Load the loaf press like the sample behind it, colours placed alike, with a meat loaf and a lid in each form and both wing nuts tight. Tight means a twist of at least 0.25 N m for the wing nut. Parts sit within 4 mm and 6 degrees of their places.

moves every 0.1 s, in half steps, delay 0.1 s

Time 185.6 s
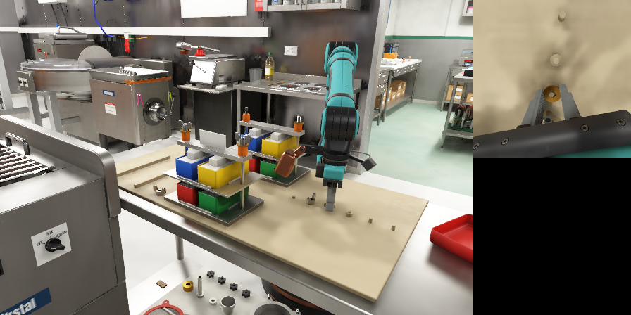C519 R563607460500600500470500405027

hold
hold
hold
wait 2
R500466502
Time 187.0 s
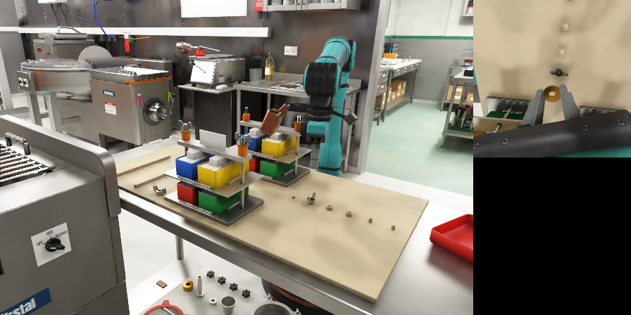C519 R551579477500600500470500405027

R443432586
R443432586
R439432586
R439436586
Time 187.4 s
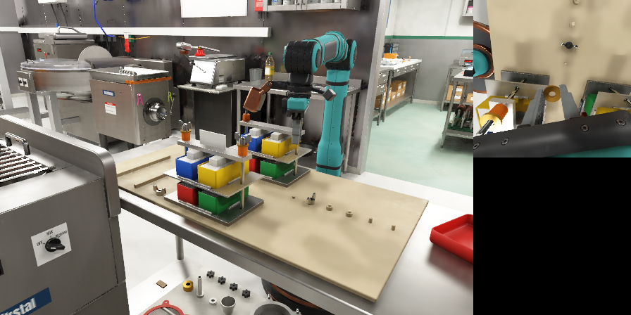C519 R540566493500600500470500405027

R439442586
R437448588
R435450592
R433454594
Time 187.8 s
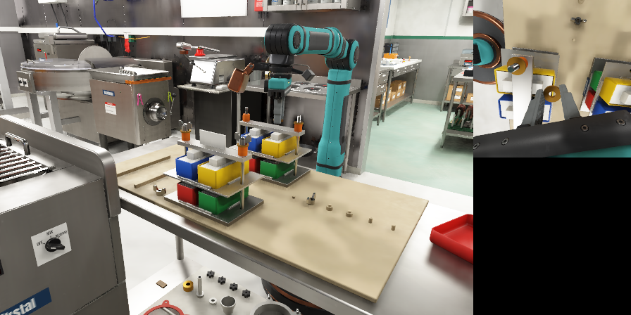C519 R528556509500600500470500405027

R435456594
R435456594
R435458592
R433470594
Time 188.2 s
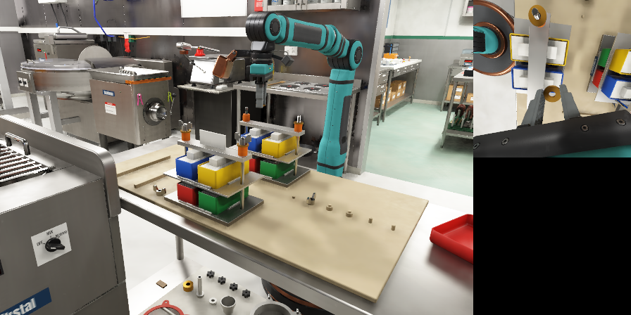C519 R516548526500600499470500405027

R431490592
R441522584
R454546569
R475542543
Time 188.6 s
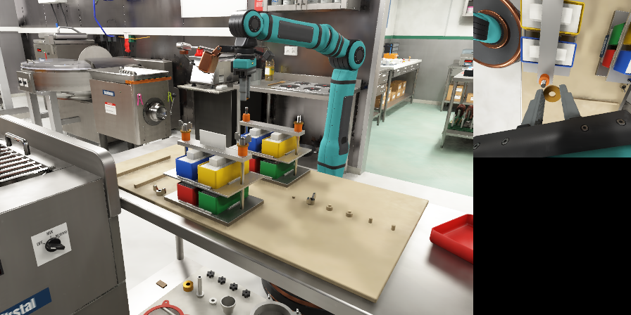C519 R506549540500600500470500405027

R489522520
hold
hold
hold
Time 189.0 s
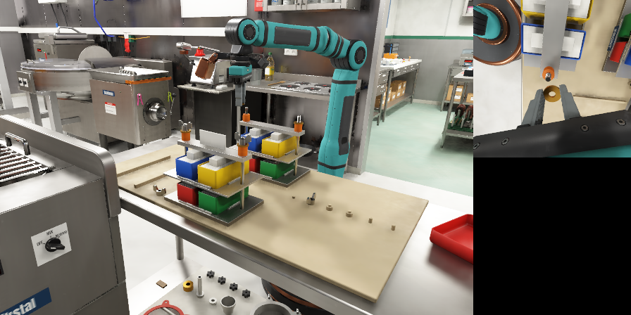C519 R503554543500600500470500405027

hold
hold
R504498500
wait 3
R522502497
R540504491
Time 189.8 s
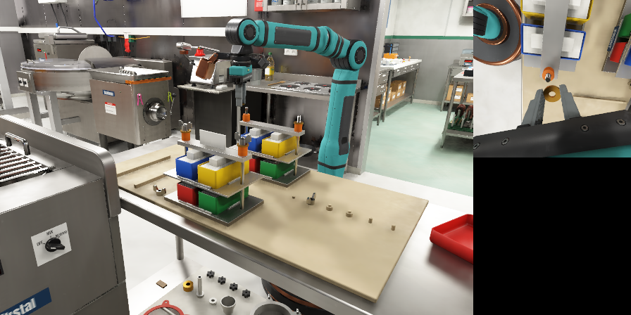C519 R503554543500600500470500405027

R538506493
R520508499
R504512502
R502512504
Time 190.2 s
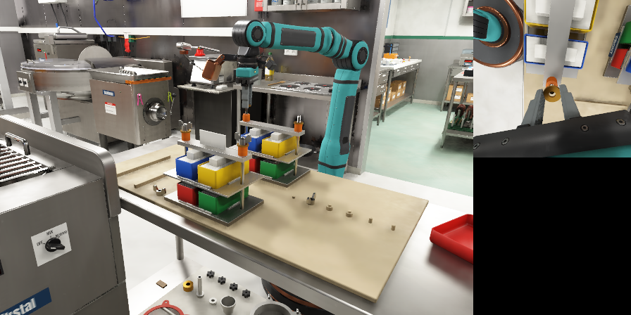C519 R509555542500600500470500405027

R502508502
hold
hold
hold
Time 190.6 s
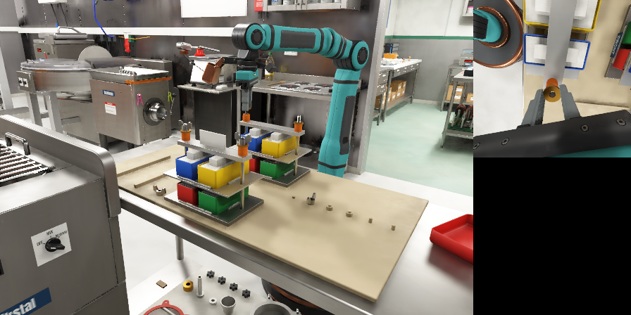C519 R508557542500600500470500405027

R502508502
R502520502
R502526502
R502524502
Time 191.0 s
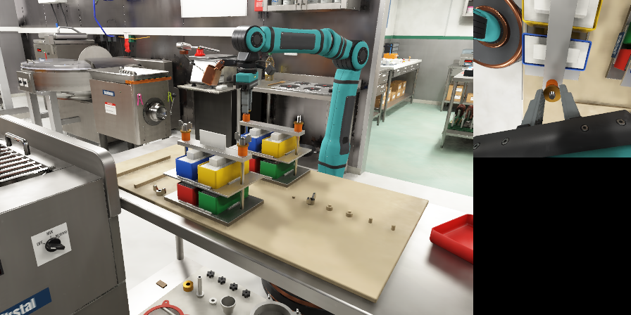C519 R508560542500600500470500405027

R502514502
hold
hold
R502498502
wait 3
R502498502
hold
